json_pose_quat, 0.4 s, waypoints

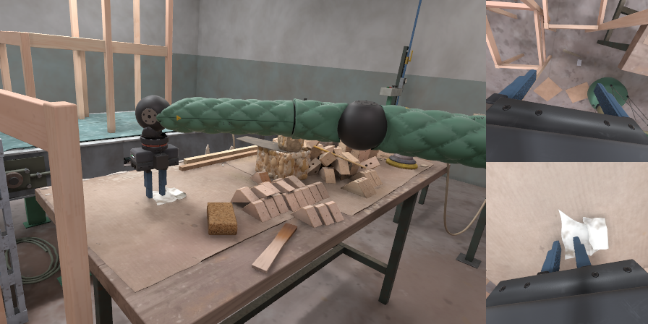R 964 276 770, -1 -2 -100, -11 -99 2, 25. L 559 735 951, 0 0 -100, 0 -100 0, 110. Camera 260 684 1125, 66 -69 -31, -70 -71 8
{"right": {"position": [0.964, 0.276, 0.770], "rotation": [0.008, 0.998, -0.055, -0.005], "gripper": 0.025}, "left": {"position": [0.559, 0.735, 0.951], "rotation": [0.001, 1.000, 0.002, -0.001], "gripper": 0.110}}

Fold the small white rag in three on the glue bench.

{"right": {"position": [0.963, 0.272, 0.761], "rotation": [0.008, 0.998, -0.055, -0.003], "gripper": 0.011}, "left": {"rotation": [0.000, 1.000, 0.002, 0.000]}}
